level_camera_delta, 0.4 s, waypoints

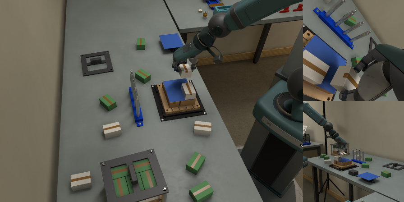R 122 646 780, 11 96 25, -99 9 6, 22, tips 14 20 125, 15 70 125, 7 45 63. Base. Camera 769, 0 72 69, 100 1 0

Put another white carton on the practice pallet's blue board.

R501536499505492499485t500512498i502488498 B500500500
